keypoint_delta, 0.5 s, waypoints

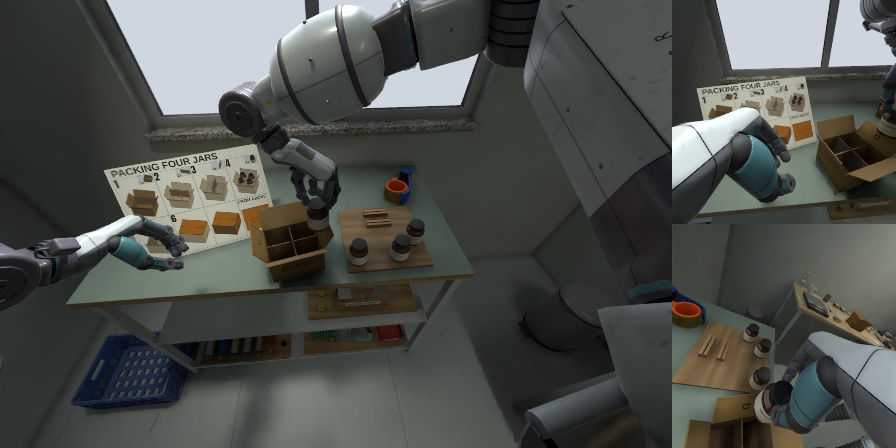R -46 398 465, 0 100 1, 97 0 -26, 24, tips 21 27 153, 22 87 154, 9 56 79. L -351 429 320, 48 86 19, 27 6 -96, 21, tips 22 -37 153, 29 -79 155, 6 -78 154. Base. Head -14 46. Camera 1496, 0 72 70, 100 0 0

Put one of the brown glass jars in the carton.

R462537487515500496483501500t501514497i502486497m500499501 L500500500499500504501501495t500500500 B500500500 E500499
